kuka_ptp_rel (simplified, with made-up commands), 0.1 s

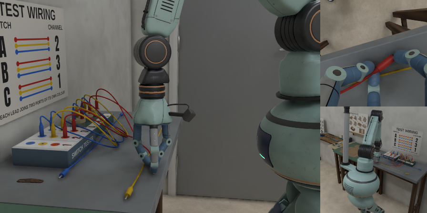R joints -23 32 125 0 16 -21, 339 168 17, -1 5 -100, 72 69 2, 22, tips 0 -7 146, 35 20 147, -7 5 147. Torso joints 278. Base. Camera 224 885 308, 13 -97 -22, -99 -14 0

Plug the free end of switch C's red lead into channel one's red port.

PTP_REL {A1 0.15, A2 -0.10, A3 0.08, A4 1.43, A5 -0.14, A6 -1.53}
GRIP(7.2)
SET_thumb({thumb_x 0.0, thumb_y -3.9, thumb_z 2.5})
SET_middle({middle_x -2.9, middle_y 2.5, middle_z 1.4})
